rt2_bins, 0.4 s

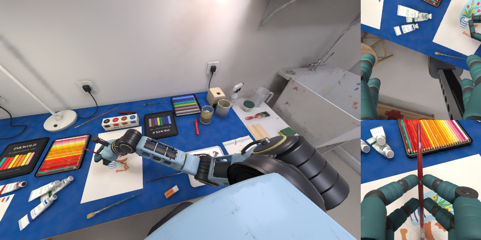R 515 113 98, 48 63 -61, 79 -61 0, 3, tips 19 -10 131, 19 9 131, -19 10 131, -19 -10 131. L 465 329 404, 0 0 -100, 0 -100 0, 112, tips 19 66 131, 19 -66 131, -19 -66 131, -19 66 131. Base. Head -34 49. Camera 118 -42 614, 54 -37 -75, -56 -83 0

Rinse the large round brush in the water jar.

0 122 129 128 128 128 128 255 128 128 128 128 128 128 128 128 128 128 128 128 128 128 128 128 128 128 0 128 128 128 128 128 128 128 128 128 128 128 128 128 128 128 128 128
